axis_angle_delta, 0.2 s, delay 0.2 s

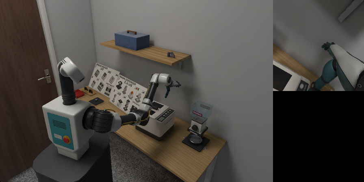R 681 -390 1087, 20 -5 -98, 95 -24 21, 96, tips 15 -32 110, 21 125 111, 4 126 112, -12 126 108, -30 122 87. Base. Camera -625 -650 1804, 81 34 -48, 39 -92 0

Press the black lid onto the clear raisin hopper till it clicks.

position: -0.1 -0.2 0.0; rotation: -0.90 0.28 -0.33 0.1; thumb: 0.0 0.0 0.0; index: 0.0 0.0 -0.1; middle: 0.0 0.0 0.0; ring: 0.0 0.0 0.0; little: 0.0 0.0 -0.1
base: 2.6 10.7 8.8
